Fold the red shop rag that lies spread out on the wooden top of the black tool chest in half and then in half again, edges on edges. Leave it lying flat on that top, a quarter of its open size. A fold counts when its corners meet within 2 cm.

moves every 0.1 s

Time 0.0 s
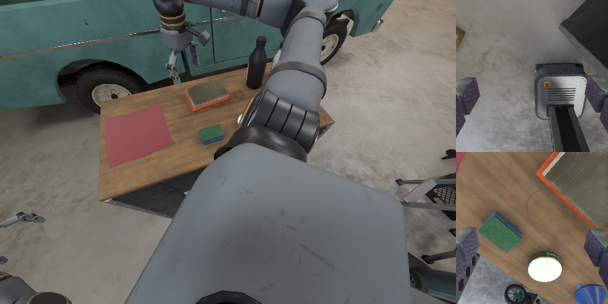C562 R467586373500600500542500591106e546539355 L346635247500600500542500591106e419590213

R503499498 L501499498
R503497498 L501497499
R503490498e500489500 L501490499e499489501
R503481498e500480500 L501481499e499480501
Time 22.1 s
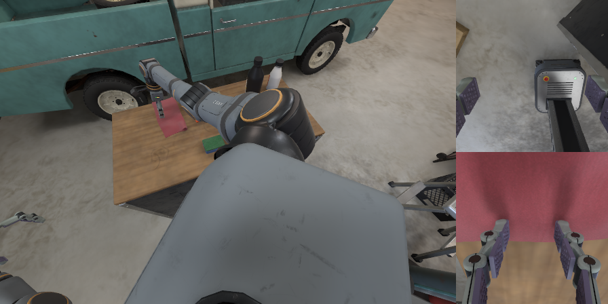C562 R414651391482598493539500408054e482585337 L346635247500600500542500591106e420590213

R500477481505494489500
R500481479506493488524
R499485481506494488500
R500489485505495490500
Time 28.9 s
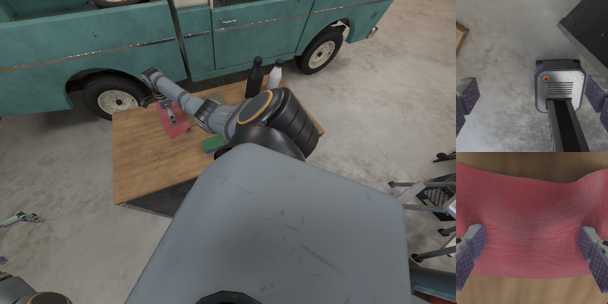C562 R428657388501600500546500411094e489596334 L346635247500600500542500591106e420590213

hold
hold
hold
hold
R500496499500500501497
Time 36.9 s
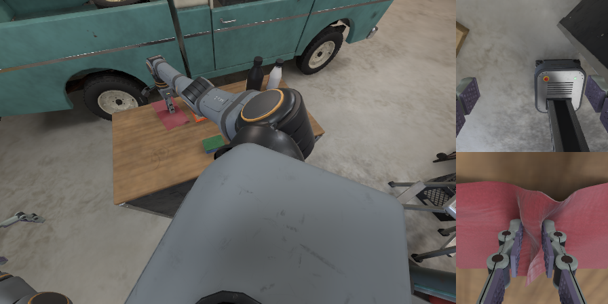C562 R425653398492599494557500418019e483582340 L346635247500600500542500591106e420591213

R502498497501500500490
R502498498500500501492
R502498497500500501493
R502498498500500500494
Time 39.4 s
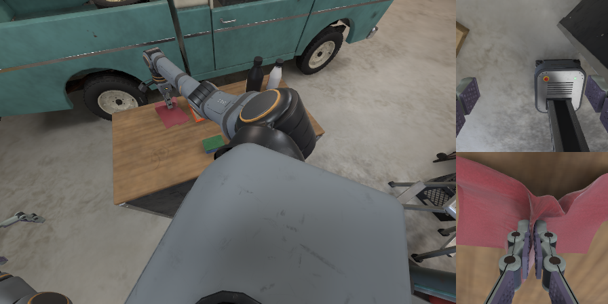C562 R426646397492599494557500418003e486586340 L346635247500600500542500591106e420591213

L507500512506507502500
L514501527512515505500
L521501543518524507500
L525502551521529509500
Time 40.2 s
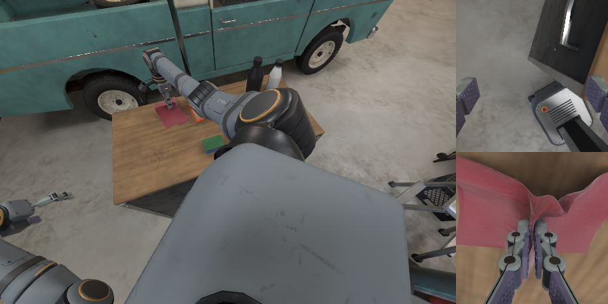C562 R426646397492599494557500418003e486585340 L357636273494593536580483557106e431602215

L528501559526533510500
L529501558526533510500
L529501558526533510500
L529500558526533510500
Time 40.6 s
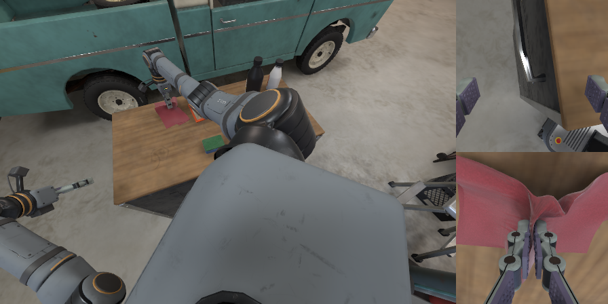C562 R426646397492599494557500418003e486585340 L366637292504579561597482518106e435603218

L529500558525532509500
L528500556525531509500
L525500549522528508500
L521500540519523507500
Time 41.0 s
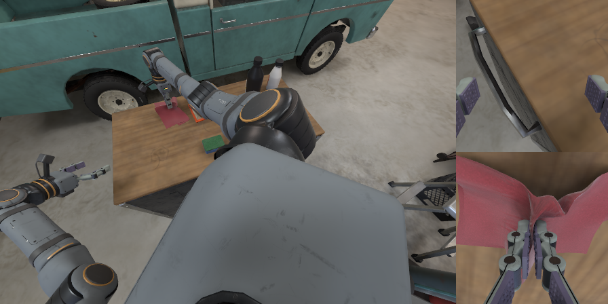C562 R426646397492599494557500418003e486585340 L375638311521562576597492479106e431597223

L515499524512515505500
hold
L504498501
hold
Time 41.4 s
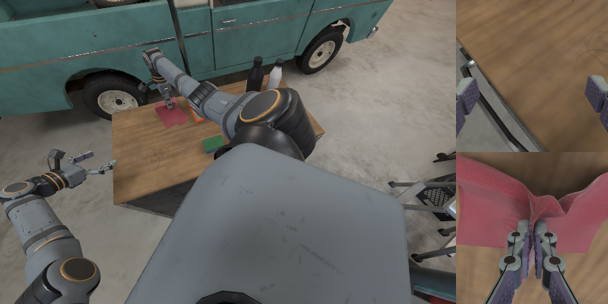C562 R426646397492599494557500418003e486586340 L378638318529555578594499466106e427590226

hold
hold
hold
hold
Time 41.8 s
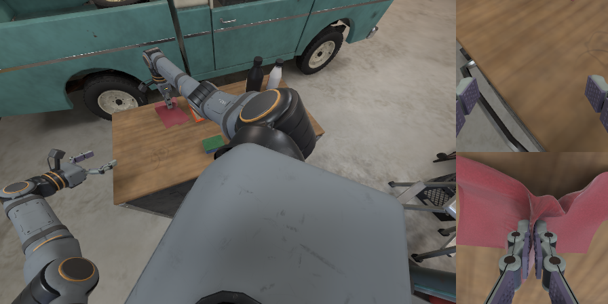C562 R426646397492599494557500418003e486585340 L378638318529555578594499466106e427589226

R501497497500500500517
R502496497500501500537
R503496498500502500500
R504498499500503500540
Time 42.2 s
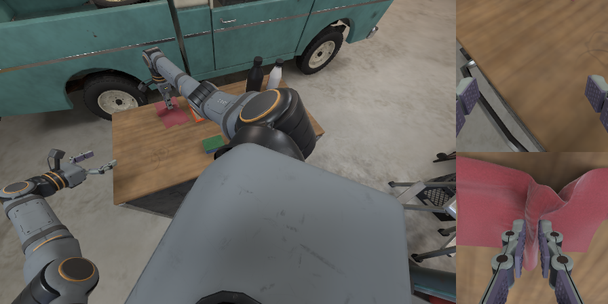C562 R426645397492599494556500417020e486586340 L378638318529555578594499466106e427589226

R505500499500505500539
R506502499501506500537
R506504499501506500500
R505504499
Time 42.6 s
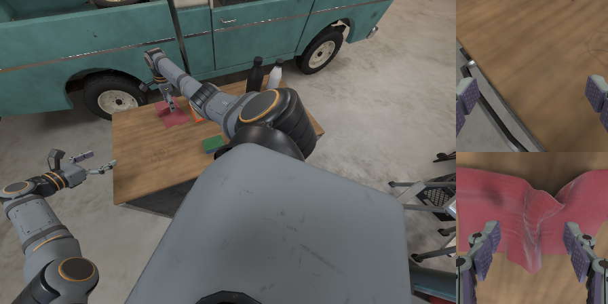C562 R427646398492600495551500414070e488587340 L378638318529555578594499466106e427589226

R503502498500503500500
R502501498
hold
hold
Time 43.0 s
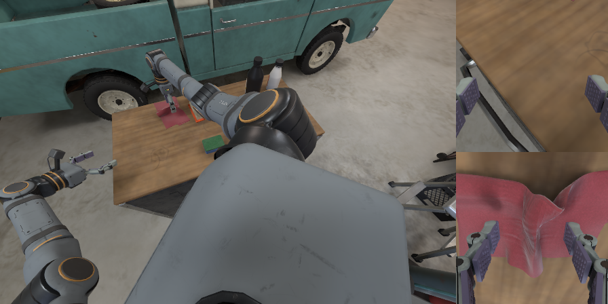C562 R428647398492600495549500413070e488587340 L378638318529555578594499466106e427589226

hold
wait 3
R502497497
hold
hold
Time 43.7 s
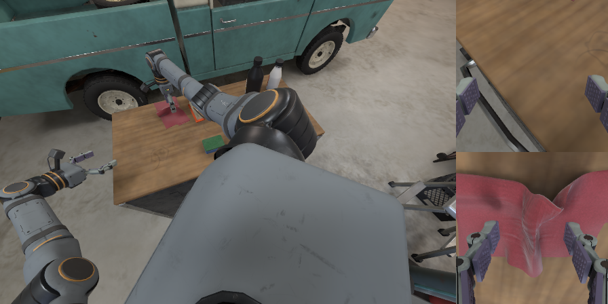C562 R428647398492600495549500413070e488587340 L378638318529555578594499466106e427589226

hold
R501498498
hold
R501499498
R501502498
R501505497500500501492
R500507497
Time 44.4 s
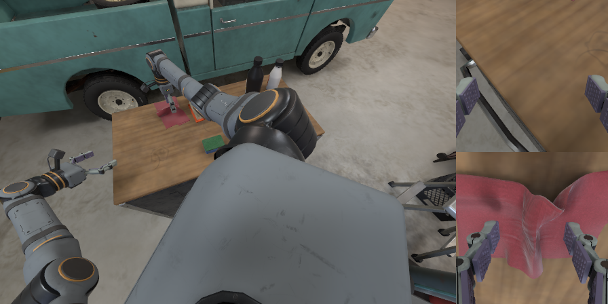C562 R428648398491600495549500413070e488587340 L378638318529555578594499466106e427589226

R500509497500500500483
R500508497
R501506497500500500486
R501503497
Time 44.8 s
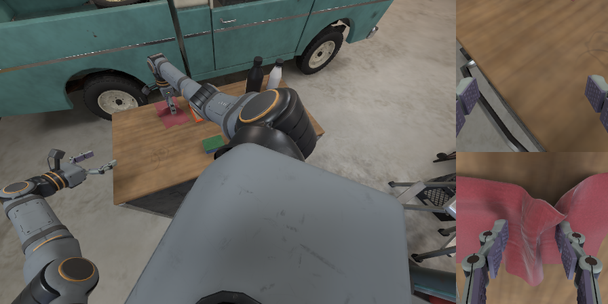C562 R427651398491599495549500413048e487587340 L378638318529555578594499466106e427589226

R502501498
hold
hold
hold
R501498498501500500490
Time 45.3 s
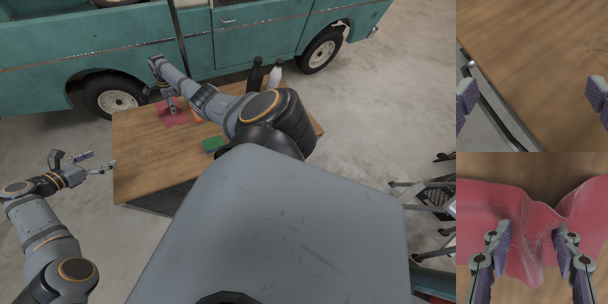C562 R427652398491599495549500413043e487587340 L378638318529555578594499466106e427589226

hold
hold
hold
R502499497500500500497
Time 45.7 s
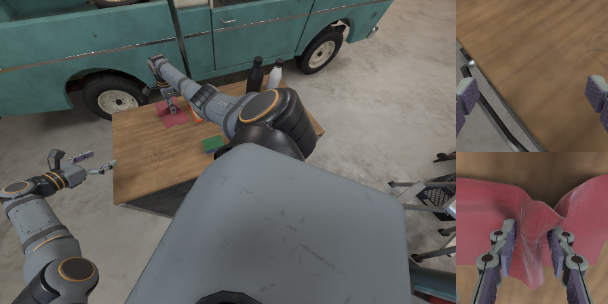C562 R427652398491599495549500413032e487587340 L378638318529555578594499466106e427589226

R502499497500500500490
hold
R501498498
hold
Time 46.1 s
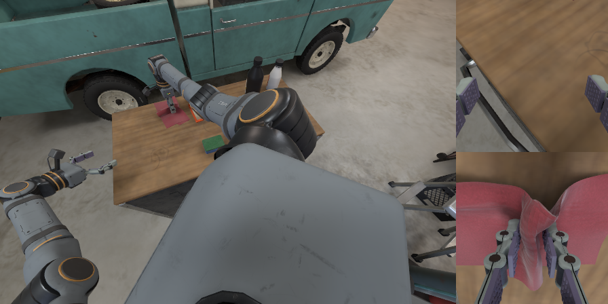C562 R427652398491599495549500413023e487587339 L378638318529555578594499466106e427589226

hold
hold
hold
hold
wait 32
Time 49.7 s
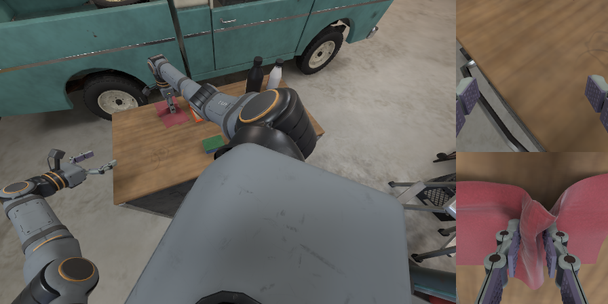C562 R427652398491599495549500413023e487587340 L378638318529555578594499466106e427589226

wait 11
R502498497500500500490
R502499497
hold
hold
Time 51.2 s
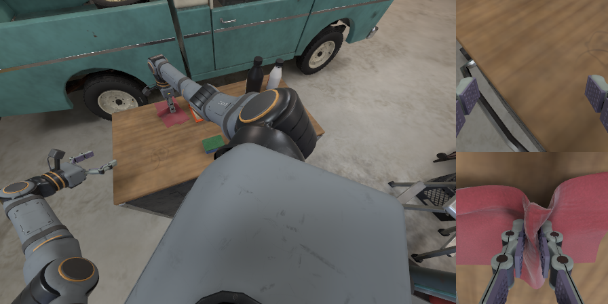C562 R427652398491599495549500413014e487587340 L378638318529555578594499466106e427589226

R501499498500500500497
R501498498500500500493
R501498498500500500495
R501499498
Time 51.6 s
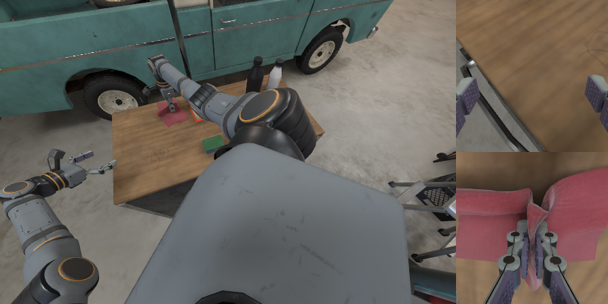C562 R427652398491599495549500413004e487587340 L378638318529555578594499466106e427589226

hold
R501500497
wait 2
R502492497500500501500
R502484497 L502498498
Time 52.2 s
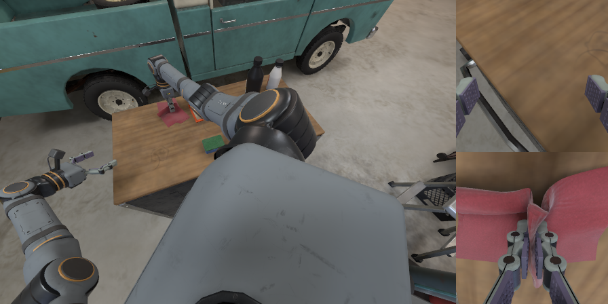C562 R427652398491599495549500413004e487587340 L378638318529555578594499466106e427589226

R502478497499500502500
R502475497499500502500
R502475497499500502500
R503476497499500502500
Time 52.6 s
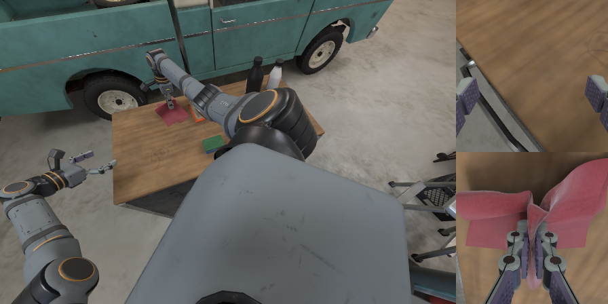C562 R427645397489599494549500413004e490588340 L378638318529555578594499466106e427589226

R502482497
hold
hold
hold
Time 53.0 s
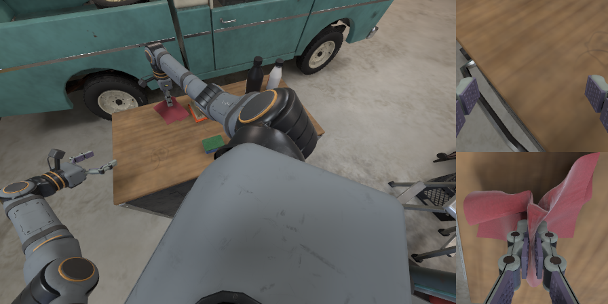C562 R428641397488599493549500413004e491588341 L378638318529555578594499466106e427589226

hold
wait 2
R502487498
R502475498500500501500
R501461498
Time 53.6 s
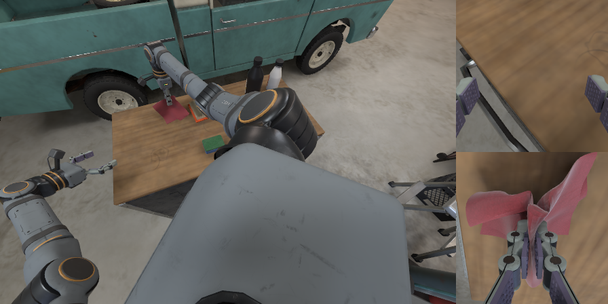C562 R428639397488599493549500413004e491588341 L378638318529555578594499466106e427589226

R502454497501500502500
R501451493501498502500
R501453487501495502500
R501463481501491502500
